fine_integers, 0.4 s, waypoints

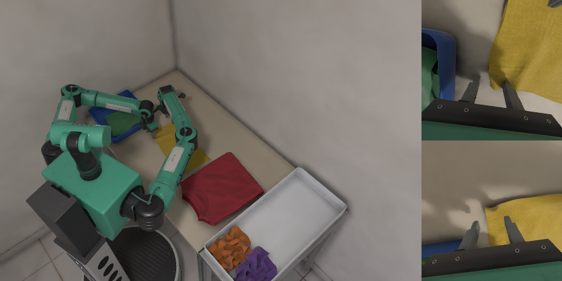R 687 145 54, 0 0 -100, -31 -95 0, 50. L 565 196 14, 0 2 -100, -30 -95 -2, 46. Base. Camera -299 -758 1543, 52 33 -79, 54 -84 0
68715,14545,5419,-31017,4852,-40,5017,56470,19580,1445,-30869,4704,-9,4639,0,0,0

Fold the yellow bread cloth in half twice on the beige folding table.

68593,14951,3019,-31390,4852,69,4117,56494,19624,1300,-30809,4701,-6,4630,-3,-3,-2
